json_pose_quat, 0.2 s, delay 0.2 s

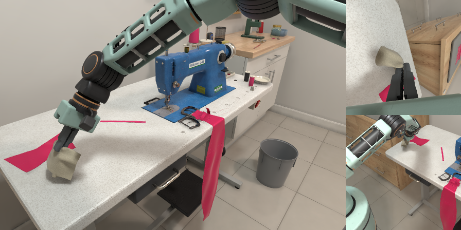R 725 254 75, 8 63 -77, 10 77 63, 2. Camera 237 392 425, 57 -66 -48, -75 -66 2
{"arm": {"position": [0.725, 0.254, 0.075], "rotation": [0.023, 0.060, 0.940, 0.335], "gripper": 0.002}}

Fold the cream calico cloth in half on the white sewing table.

{"arm": {"position": [0.719, 0.210, 0.043], "rotation": [0.025, 0.059, 0.923, 0.379], "gripper": 0.000}}
